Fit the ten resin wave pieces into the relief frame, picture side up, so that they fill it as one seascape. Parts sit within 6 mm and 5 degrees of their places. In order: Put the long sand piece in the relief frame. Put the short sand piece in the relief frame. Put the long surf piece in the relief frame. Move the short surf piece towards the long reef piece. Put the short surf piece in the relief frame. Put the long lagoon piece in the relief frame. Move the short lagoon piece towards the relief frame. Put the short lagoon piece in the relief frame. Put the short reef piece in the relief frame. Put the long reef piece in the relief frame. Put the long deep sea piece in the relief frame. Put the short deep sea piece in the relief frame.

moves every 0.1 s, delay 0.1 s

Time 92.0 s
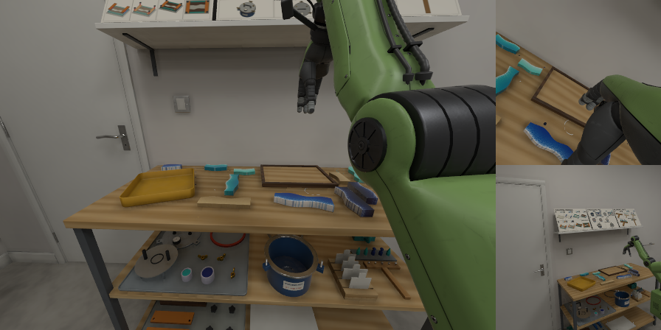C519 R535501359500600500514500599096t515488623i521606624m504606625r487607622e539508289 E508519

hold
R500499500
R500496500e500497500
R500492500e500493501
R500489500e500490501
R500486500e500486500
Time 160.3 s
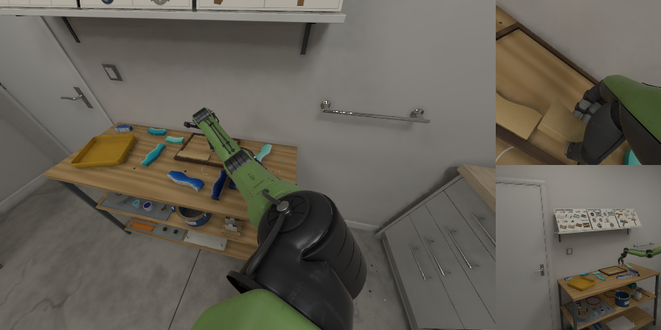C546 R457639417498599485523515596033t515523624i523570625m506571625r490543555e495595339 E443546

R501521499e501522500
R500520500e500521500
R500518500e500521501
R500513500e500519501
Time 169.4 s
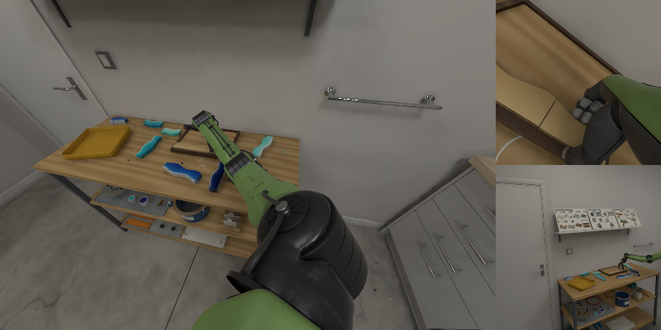C546 R457641415499599485523515596044t515517624i524576625m506576625r490540566e495597338 E443546

R500475500e500476500
R500472499e500475501
R500472500e500475501
R500475500e500476501
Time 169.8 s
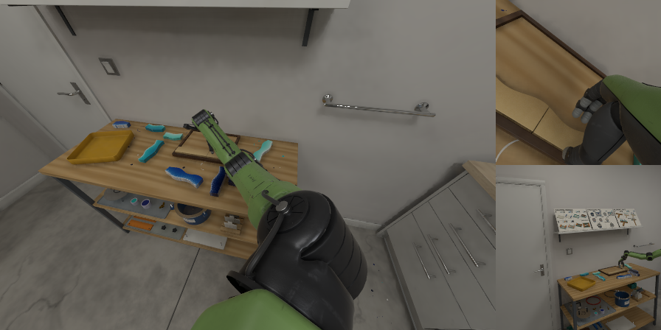C546 R457640415499599485523515596044t515517624i524576625m506576625r490540566e495598338 E443546

R500480500e500477500
R500488500e500483499
hold
R500500499
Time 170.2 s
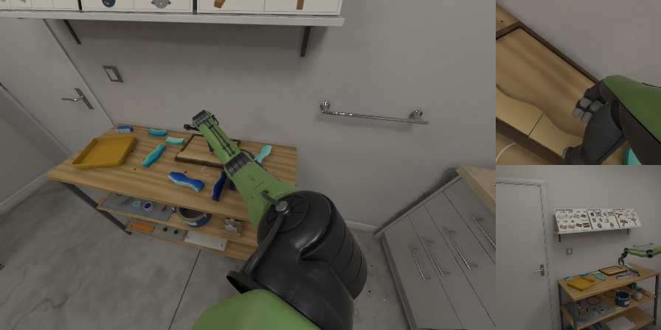C546 R457641415499599485523515596044t515517624i524576625m506576625r490540566e495597338 E443546

hold
hold
hold
B504500500
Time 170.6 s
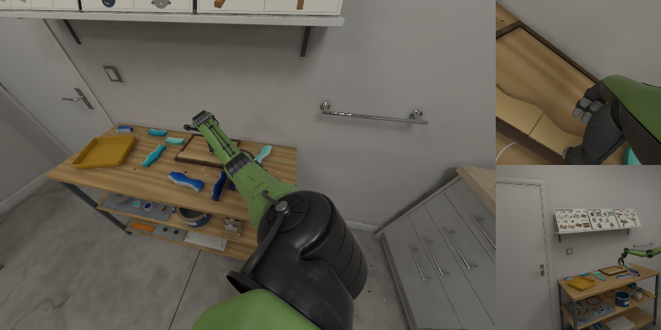C546 R457641415499599485523515596044t515517624i524576625m506576625r490540566e495597338 E443546

B517500500
B533500500
B546500501
B549500501
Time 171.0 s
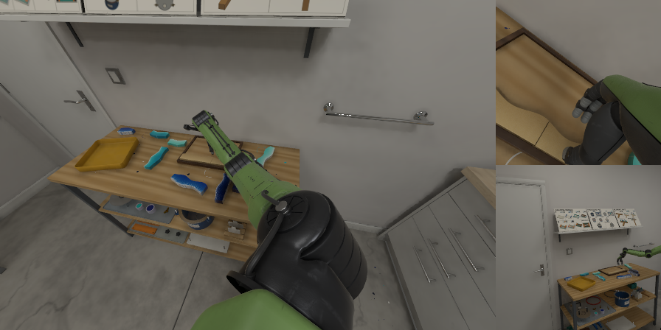C546 R456640415498599485523515596044t515517624i524576625m506576625r490540566e496597337 E443546

B544500501
B530500500
hold
hold
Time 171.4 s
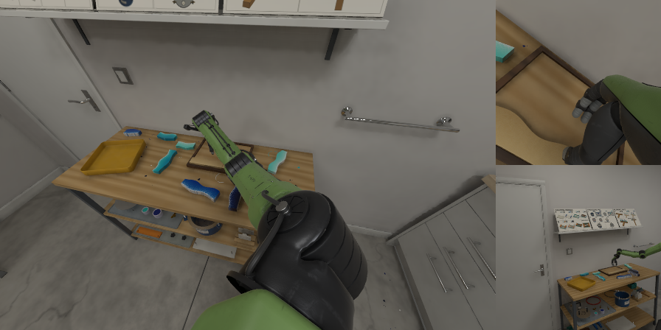C546 R457642415499599484523515596044t515517624i524576625m506576625r490540566e497597336 E443546

hold
hold
hold
hold
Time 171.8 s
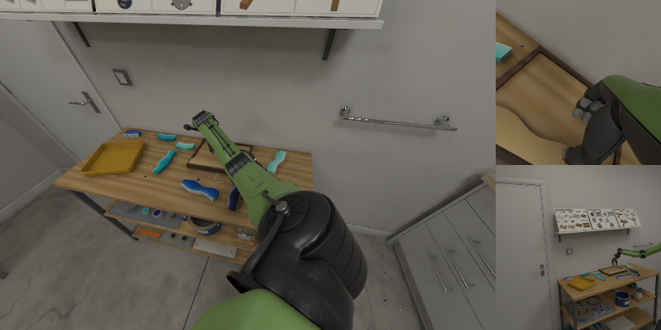C546 R457641415499599485523515596044t515517624i524576625m506576625r490540566e495597338 E443546

hold
hold
hold
hold
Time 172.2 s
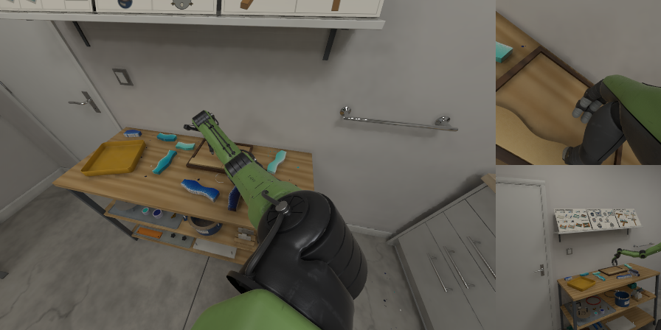C546 R457641415499599485523515596044t515517624i524576625m506576625r490540566e495597338 E443546

hold
hold
hold
R506502506503500500500t500497500i500503500m500503500
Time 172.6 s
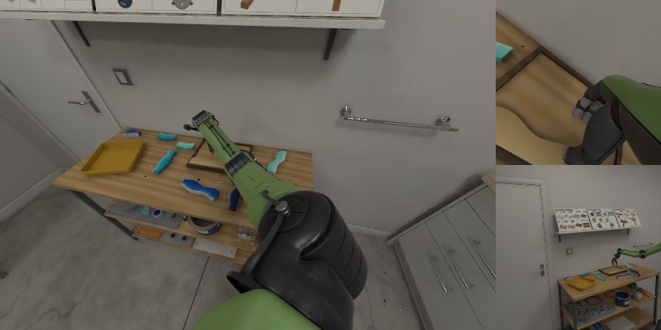C546 R457641415499599485523515596044t515517624i524576625m506576625r490540566e495597338 E443546

R514506513507501501500
R522509519512501502500i500503500
R527510522516500502500m500501500
R531510523518499502500
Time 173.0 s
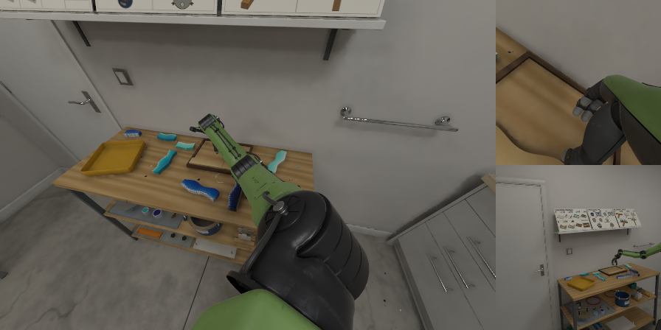C546 R463644421497600496523504597050t515514624i524579625m506579625r490540566e500600338 E443546

R533510521518498502500
R535510519517496502500
R537509516517495501500
R537507514516493501500
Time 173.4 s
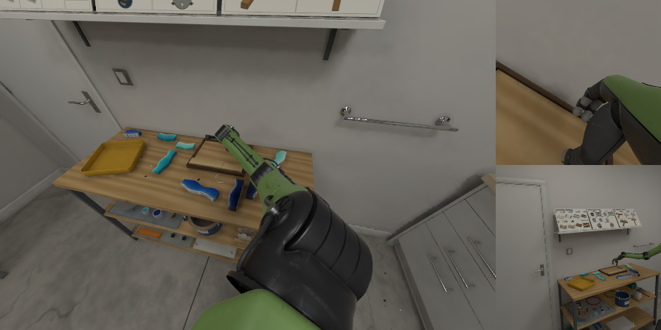C546 R477648430495598521520481596050t515514624i524580625m506580625r490540566e516606336 E443546

R536505511514492501500
R535504508512491500500
R535502506511490499500
R534500503510488498500
